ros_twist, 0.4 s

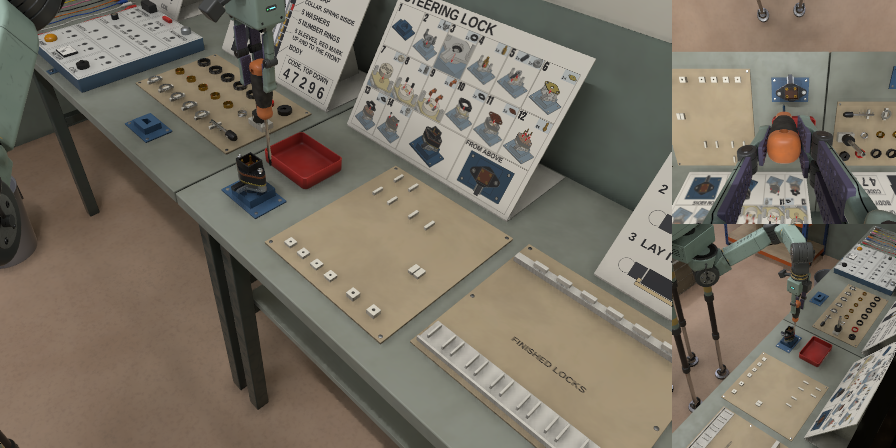R 692 -41 241, 0 0 -100, 12 99 0, 31. Base. Camera 154 -678 682, 55 49 -68, 66 -75 0

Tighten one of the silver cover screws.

twist: {linear: {x: 0.000, y: 0.000, z: 0.052}, angular: {x: 0.00, y: 0.00, z: 0.00}}
gripper: {position: 0.022}
cmd_vel: {linear: {x: 0.000, y: 0.000}, angular: {z: 0.000}}
